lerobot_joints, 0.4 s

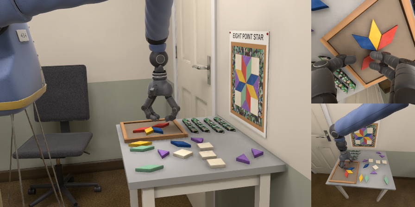R joints 101 9 -117 107 -62 3 38, 645 94 50, 0 1 -100, -85 53 0, 32, tips 0 -28 159, 15 26 160, -15 27 160. Torso joints 705. Base. Camera 536 -1298 446, 6 97 -22, 100 -7 -4
{"j1.pos": 101.3, "j2.pos": 9.0, "j3.pos": -117.1, "j4.pos": 106.9, "j5.pos": -62.4, "j6.pos": 3.1, "j7.pos": 37.9, "grip.pos": 21, "thumb_x.pos": 0.0, "thumb_y.pos": -28.2, "thumb_z.pos": 159.1, "index_x.pos": 15.2, "index_y.pos": 26.1, "index_z.pos": 160.3, "middle_x.pos": -15.2, "middle_y.pos": 26.5, "middle_z.pos": 160.3, "t1.pos": 704.8, "forward.pos": 0.0, "left.pos": 0.0, "turn_left.pos": 0.0}

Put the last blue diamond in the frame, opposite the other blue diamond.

{"j1.pos": 105.7, "j2.pos": 17.0, "j3.pos": -123.6, "j4.pos": 109.5, "j5.pos": -58.0, "j6.pos": 5.0, "j7.pos": -0.8, "grip.pos": 21, "thumb_x.pos": 0.0, "thumb_y.pos": -28.9, "thumb_z.pos": 159.0, "index_x.pos": 15.2, "index_y.pos": 26.2, "index_z.pos": 160.2, "middle_x.pos": -15.2, "middle_y.pos": 26.6, "middle_z.pos": 160.2, "t1.pos": 705.0, "forward.pos": 0.0, "left.pos": 0.1, "turn_left.pos": 0.0}
